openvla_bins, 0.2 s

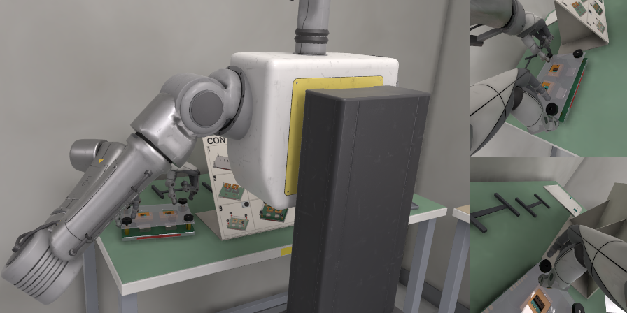R -160 126 1335, -5 95 30, 79 -15 60, 26, tips 14 22 134, 17 80 135, 7 47 80, -11 43 71. L -295 167 1189, -4 95 30, -40 25 -88, 25, tips 14 -22 134, 16 -79 135, 7 -47 81, -11 -44 71. Base. Camera 589, 4 -95 -30

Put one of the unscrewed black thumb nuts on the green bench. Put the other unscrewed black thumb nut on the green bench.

128 128 128 128 128 128 50 129 131 128 128 125 128 128 128 128 128 128 128 128 128 128 128 128 128 45 129 124 128 128 132 128 128 128 128 128 128 128 128 128 128
